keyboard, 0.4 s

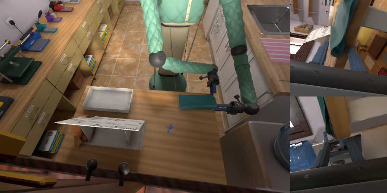R 471 870 555, -14 17 -98, 1 99 17, 40. L 466 864 428, -99 9 11, 9 100 -1, 45. Base. Camera 868, -4 85 53, 100 5 0

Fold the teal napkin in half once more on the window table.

R> f1 s1 L> f1 s1 B 2 0 -0.1
